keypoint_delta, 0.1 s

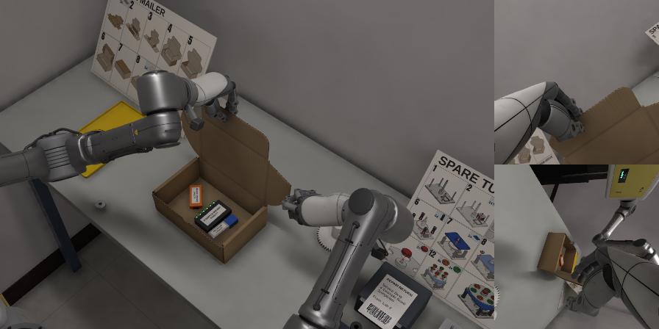R 129 1021 757, -12 57 81, -99 0 -14, 36, tips 14 25 134, 26 76 135, 7 77 135, -11 44 71. L -48 920 925, 20 96 21, -66 29 -70, 0, tips 17 -42 134, 27 -56 136, 8 -56 135, -11 -44 63. Base. Camera 1202, 0 76 65, 100 0 0

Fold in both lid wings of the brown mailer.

R500500500t500500500i500500500m500500500r500500500 L484507481519493523523483528t503473487i495515493m498512493r500499498 B500500500
